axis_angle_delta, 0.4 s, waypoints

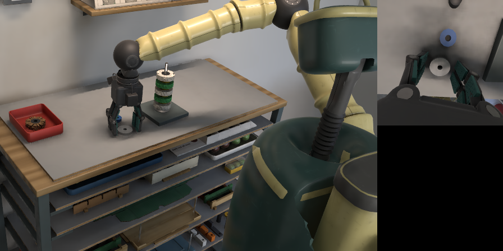R 598 222 29, 0 0 -100, 0 -100 0, 64. Camera -475 659 756, 73 -45 -52, -46 -88 12

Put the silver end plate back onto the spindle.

position: 0.0 0.1 0.0; rotation: -0.12 -0.85 -0.52 0.5; gripper: 3.6
